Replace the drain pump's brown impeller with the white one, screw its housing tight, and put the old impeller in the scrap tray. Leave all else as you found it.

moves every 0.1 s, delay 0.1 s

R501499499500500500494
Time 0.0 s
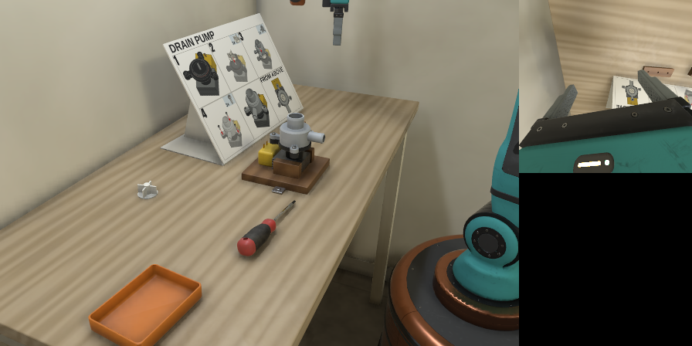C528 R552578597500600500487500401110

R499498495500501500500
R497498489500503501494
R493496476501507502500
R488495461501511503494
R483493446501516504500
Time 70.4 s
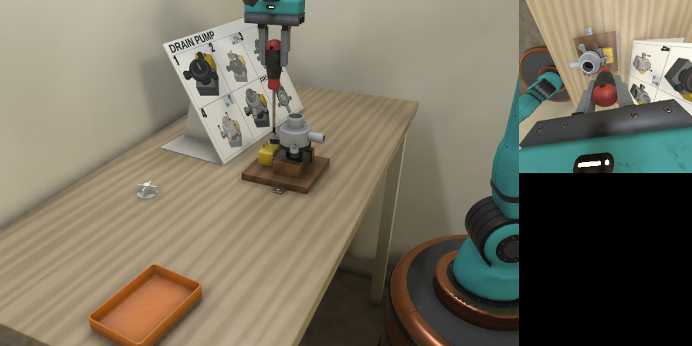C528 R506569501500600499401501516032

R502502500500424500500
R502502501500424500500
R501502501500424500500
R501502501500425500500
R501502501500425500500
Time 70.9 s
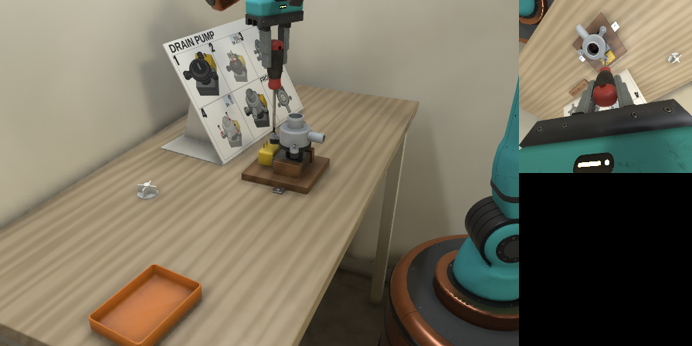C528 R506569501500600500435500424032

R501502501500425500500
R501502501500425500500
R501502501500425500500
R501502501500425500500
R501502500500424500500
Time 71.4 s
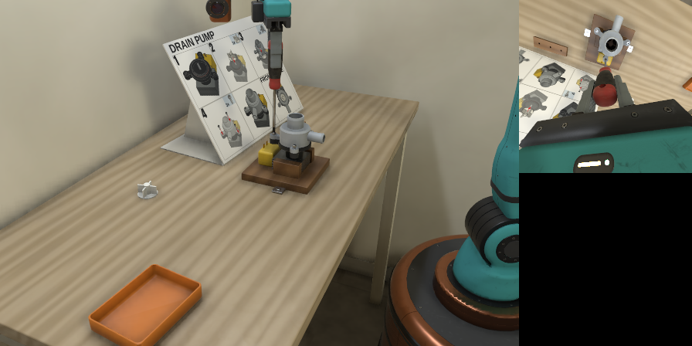C528 R506569501500600500531500405032

R501502500500424500500
R501502500500424500500
R501502500500425500500
R501502500500425500500
R501502500500425500500
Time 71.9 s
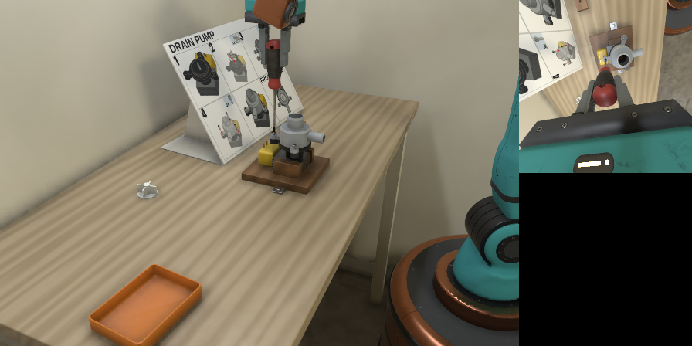C528 R506569501500600500597500477032

R501502500500424500500
R501502500500424500500
R501500500500435500500
R501495500500456500500
R501492500500488500500
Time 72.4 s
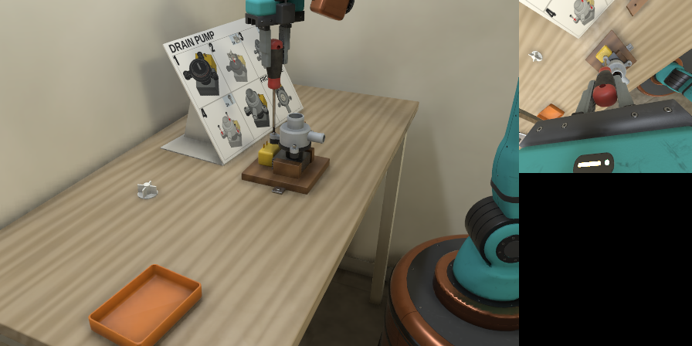C528 R506569501500600500574500567032

R501492500501523500500
R502493500501550500500
R501496500500566500500
R501498500500572501500
R501498500499574501500
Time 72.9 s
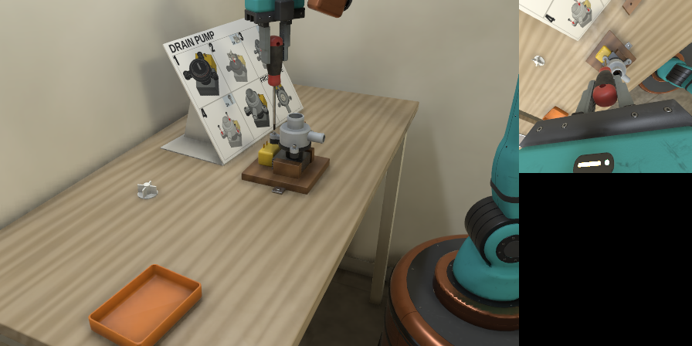C528 R506567501500600501595499531032

R501499500500574501500
R501499500500574501500
R501499500500574500500
R501499500500574501500
R501498500500575501500
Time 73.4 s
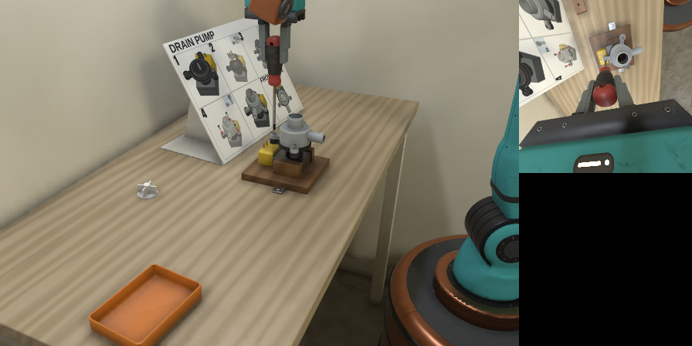C528 R506567501501600500577500436032

R501498500500575501500
R501498500500575501500
R501499500500574500500
R501499500500574500500
R501499500501574500500
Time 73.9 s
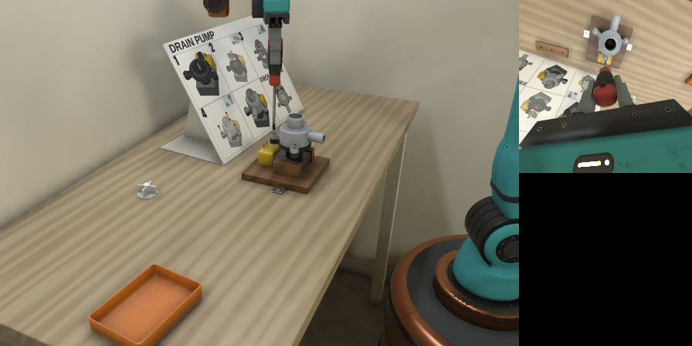C528 R506567501500600499485499401032

R501499500501574500500
R501498500501574500500
R501498500500575500500
R502498500500575500500
R502499500500561500500
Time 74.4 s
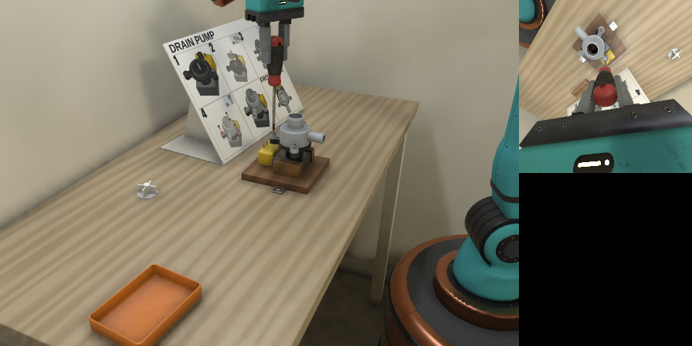C528 R506567501500600499408500461032

R502499500501538499500
R501499500
hold
R500499500500502500500
hold
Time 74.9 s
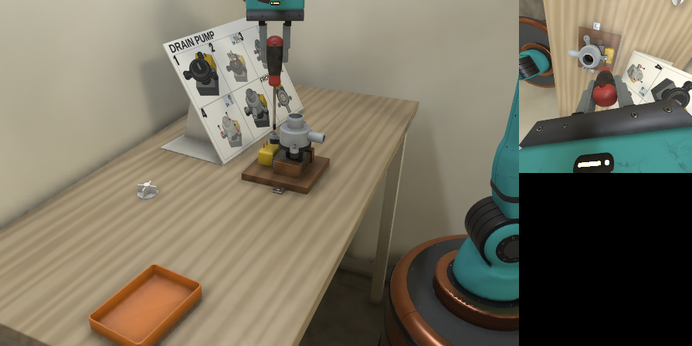C528 R506567501501600500400501503032

hold
R501498500500504500500
R501499500500522500500
R501499500500544500500
R501500500500562500500
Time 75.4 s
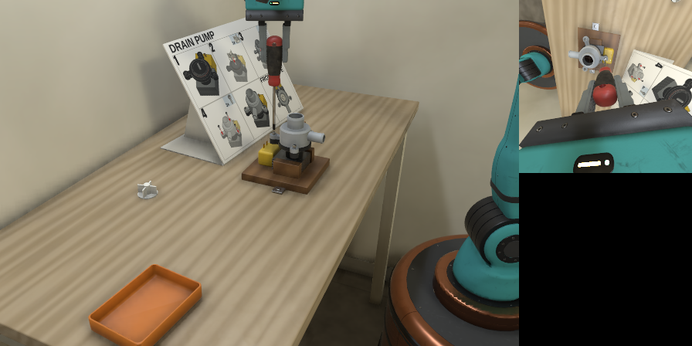C528 R506567501500600500401500515032

R501500500500570500500
R501502500500559500500
R501506500500538500500
R501507500500503500500
R501505500500470500500
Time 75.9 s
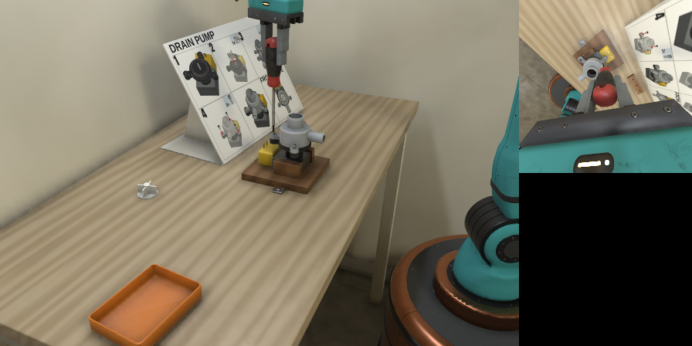C528 R506568501500600500438500579032

R501502500500445500500
R501502500500432500500
R501502500500427500500
R501502500500425500500
R502502500500424500500
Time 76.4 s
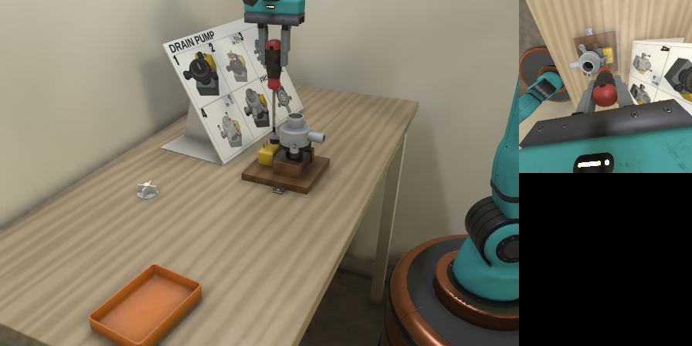C528 R506569501500600499401500516032

R502502500500424501500
R502502501500425501500
R502502501500425500500
R501502501500425500500
R501502501500424500500
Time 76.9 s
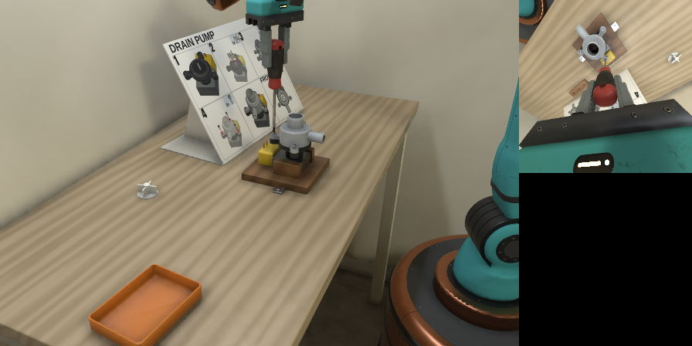C528 R506568501500600500435500424032

R501502501500424500500
R501502501500424500500
R501502501500425500500
R501502500500425500500
R501502500500425500500
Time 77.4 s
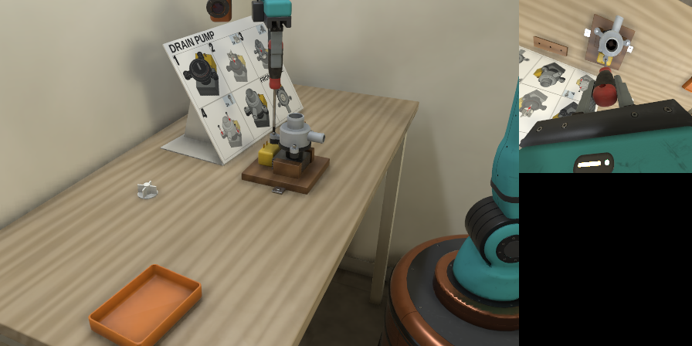C528 R506568501500600500531500405032

R501502500500424500500
R500502501500424500500
R500502501500424500500
R500502500500425500500
R500502500500425500500
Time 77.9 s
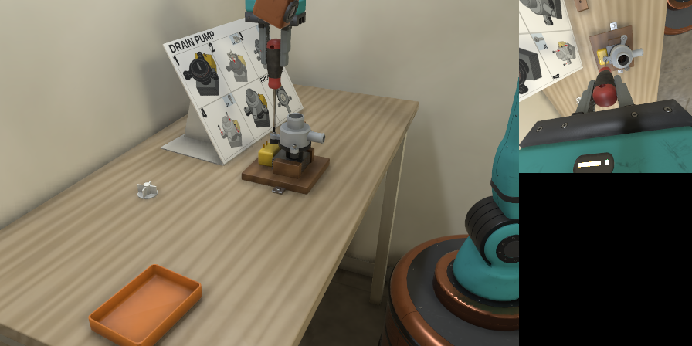C528 R506568501500600500597500477032

R501502500500425500500
R501502500500424500500
R501500500500435500500
R501495500501456500500
R501492500501488500500
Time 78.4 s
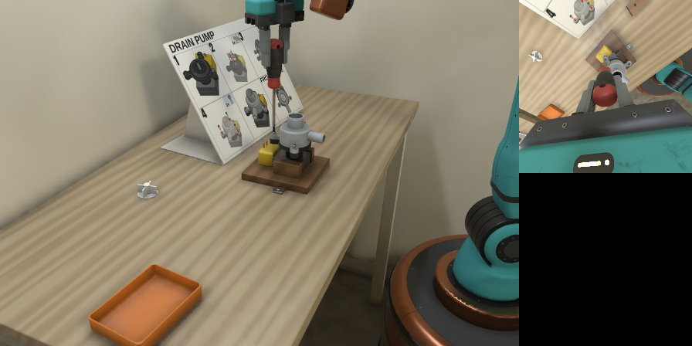C528 R506568501500600500574500567032

R501492500501523500500
R502494500501550500500
R501497500500566500500
R501498500499572501500
R501498500499574501500
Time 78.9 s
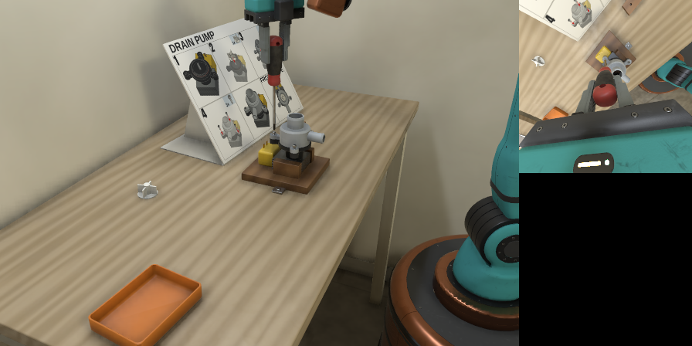C528 R506567501501600501595499531032

R502498500500574501500
R502498500500574501500
R501498500500574501500
R501498500500574501500
R501498500500574500500
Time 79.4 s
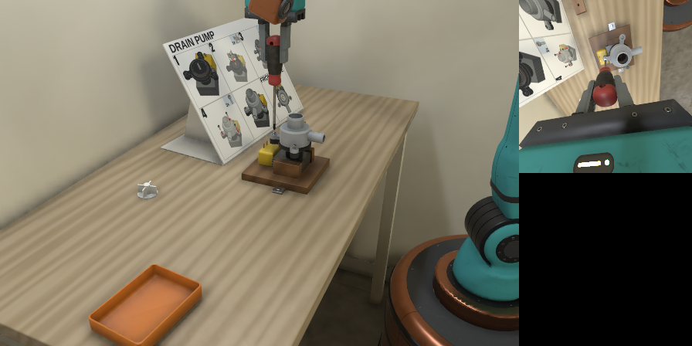C528 R506567501501600500577500436032

R501499500500574500500
R501499500500575500500
R501499500501575501500
R502499500501575501500
R501499500501574500500
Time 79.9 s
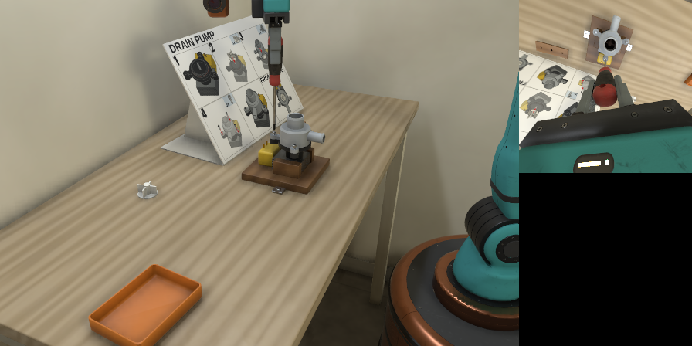C528 R506567501501600499485500401032

R501499500500574500500
R501499500500574500500
R501498500501574500500
R501498499501574500500
R501498499501561500500
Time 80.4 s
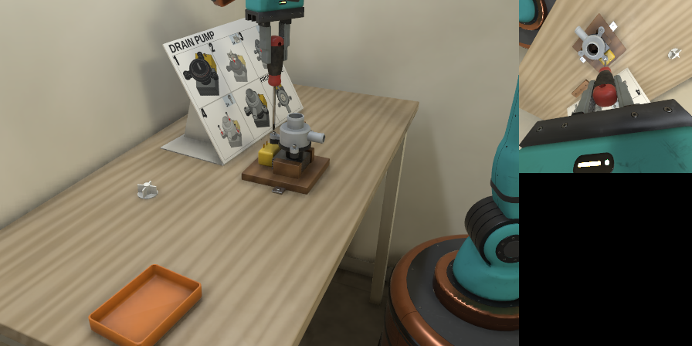C528 R506567501500600499408500461032

R501499500500539500500
hold
hold
R501499500
hold
